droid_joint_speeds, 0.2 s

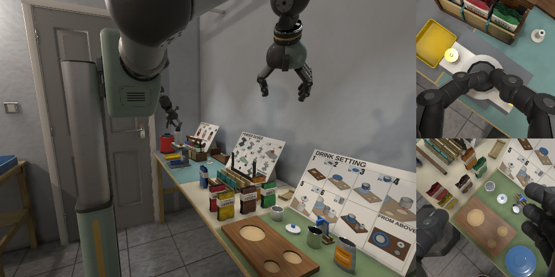R joints 109 103 -77 120 -82 29 163, 411 -427 1321, 45 45 -77, 71 -71 0, 79, tips 0 -49 145, 23 47 146, 0 47 147, -23 48 147. L joints 85 108 -99 121 -51 -28 -144, 406 590 1102, 47 29 -83, 52 -86 -1, 0, tips 0 13 144, 23 -95 135, 0 -4 141, -23 -95 136. Torso joints 910. Base. Camera -32 -859 1296, 42 89 -19, 90 -43 -1

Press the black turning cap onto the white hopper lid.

[0.00, 0.02, 0.00, -0.01, -0.01, 0.01, -0.03, 0.37, 0.000, 0.000, 0.000, 0.000, 0.000, 0.000, 0.000, 0.000, 0.000, 0.000, 0.000, 0.000, 0.03, 0.06, 0.16, 0.11, -0.21, 0.02, 0.10, 1.00, 0.000, -0.011, -0.006, 0.000, 0.000, 0.000, 0.000, 0.015, -0.007, 0.000, 0.006, 0.004, 0.000, 0.000, 0.000, 0.00]
